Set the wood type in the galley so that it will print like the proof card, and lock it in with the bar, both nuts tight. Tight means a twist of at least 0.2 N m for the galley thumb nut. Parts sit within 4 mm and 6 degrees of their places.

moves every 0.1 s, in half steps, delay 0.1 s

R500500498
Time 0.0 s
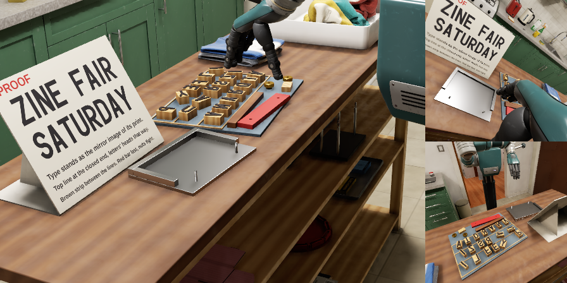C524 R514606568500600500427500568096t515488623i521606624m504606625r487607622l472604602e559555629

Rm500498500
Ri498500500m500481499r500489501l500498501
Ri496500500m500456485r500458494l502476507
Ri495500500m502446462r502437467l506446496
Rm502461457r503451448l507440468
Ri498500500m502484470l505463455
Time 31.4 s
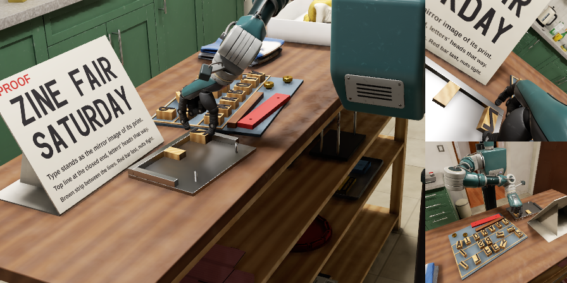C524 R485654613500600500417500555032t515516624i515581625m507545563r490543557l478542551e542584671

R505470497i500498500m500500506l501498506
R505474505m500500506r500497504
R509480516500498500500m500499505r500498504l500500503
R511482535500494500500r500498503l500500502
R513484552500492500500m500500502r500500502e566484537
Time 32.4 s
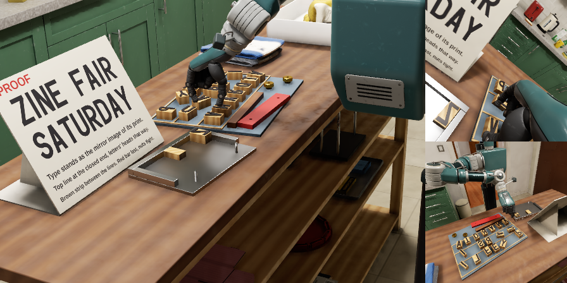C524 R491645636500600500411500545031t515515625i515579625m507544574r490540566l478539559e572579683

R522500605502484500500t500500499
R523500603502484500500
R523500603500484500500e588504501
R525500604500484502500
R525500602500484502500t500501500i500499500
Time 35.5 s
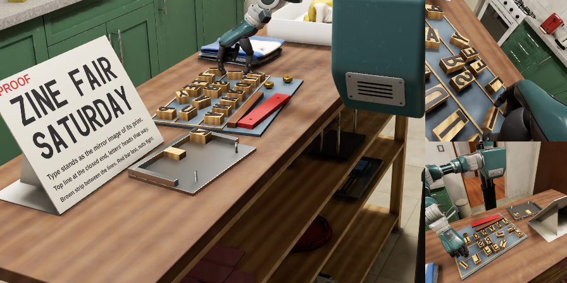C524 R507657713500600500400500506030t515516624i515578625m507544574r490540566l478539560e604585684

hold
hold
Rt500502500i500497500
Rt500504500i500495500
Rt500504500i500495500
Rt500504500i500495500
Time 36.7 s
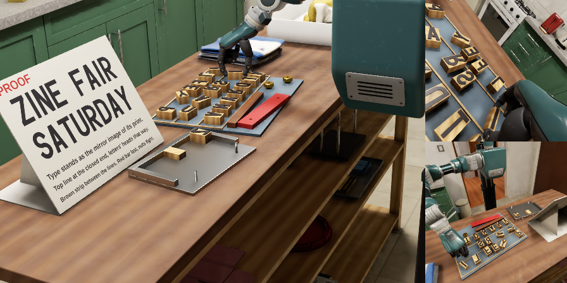C524 R507657712500600500400500506023t515520624i515572625m507544571r490540563l479539557e604585685

R501496496t501510498i501490498m500500497l500500498
R500490498t501509498i501491498m500500497r500500497l500500498
R500482498500500502500t501508499m500500497l500500498
R501476496t501507499i501492499m500500497r500501497l500501498
R501470496i501493499
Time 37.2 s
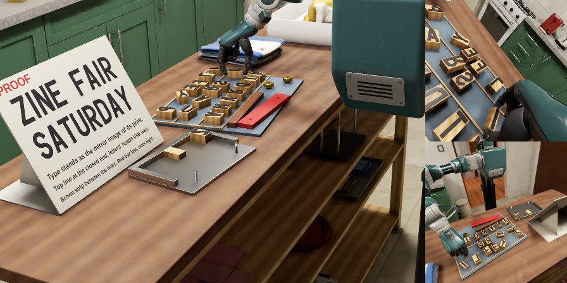C524 R507655712500600500400500506023t515520624i515572625m507544566r491540559l479540553e605585684

R501462496t500507499m500501499r499501499l500501499
R498462491r499501500
R498472483500502500500i501494499
R493480468500504500500
R488482452500506500500m500500501l500500501
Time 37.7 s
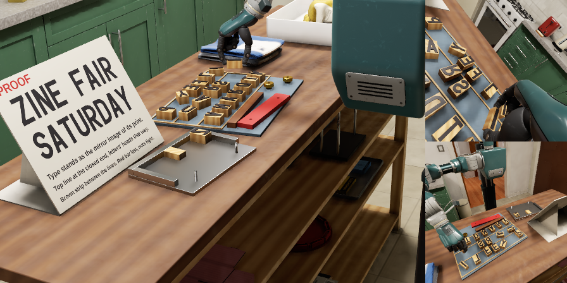C524 R506648711500600500400500507024t515519624i515572625m507545565r490542558l479541552e607584684

R483482435500508500500i500494499
R482484420500512500500
R481488408500514500500
R478492401500514498500
R475496396498514500500
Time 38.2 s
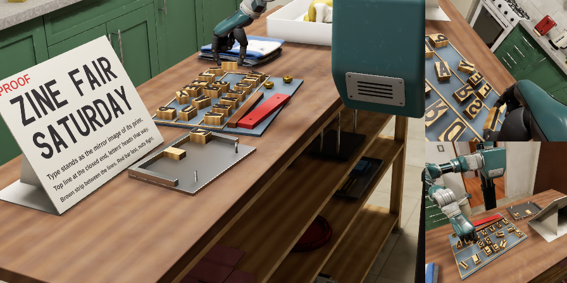C524 R502644693500600500401500516024t515519624i515572625m507545566r490542558l478541553e607583684

R475496396498514500500
R478498395500514500500e458476503
R475500396500514500500
R472500396500516500500
R472504396498516500500e426490502
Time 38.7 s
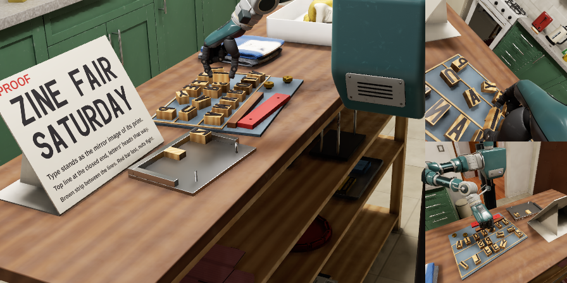C524 R496644667500600500404500527024t515519624i515572625m507545566r490542558l478541553e595579685

R471502398500516500500
R475500398500514500500
R475500396500514500500
R476504394500514500500e398496482
R475504396500516500500
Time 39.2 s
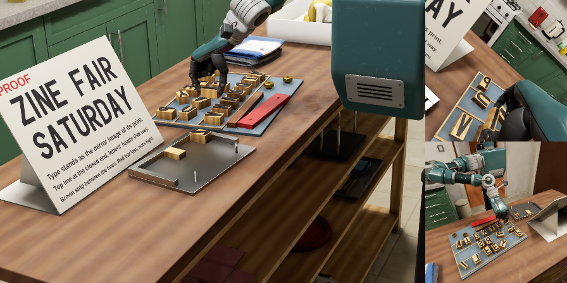C524 R489645642500600500408500540024t515519624i515572625m507545566r490542558l478541553e572578683

R479504397500516500500
R480502402500514500500e396502459
R482504406500514500500
R481504416500512500500
R483508427500510500500
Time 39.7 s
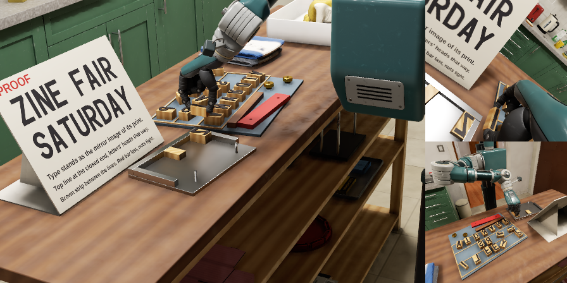C524 R484646618500600500414500551024t515520624i515572625m507545566r490542558l478541553e546578673

R488510444500508500500e443506461
R492510459500506500500
R497510475
R501514488
R500516498
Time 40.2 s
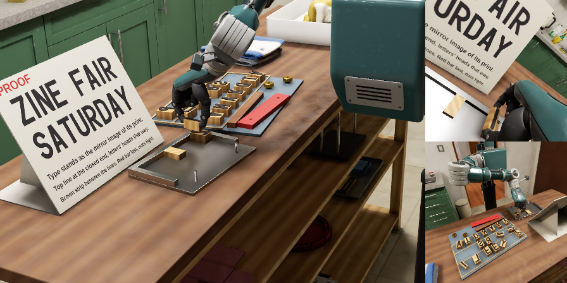C524 R481648607500600500417500556024t515520624i515572625m507545566r490542558l478541553e537580666

R502514500
R502508500
hold
hold
R501500496
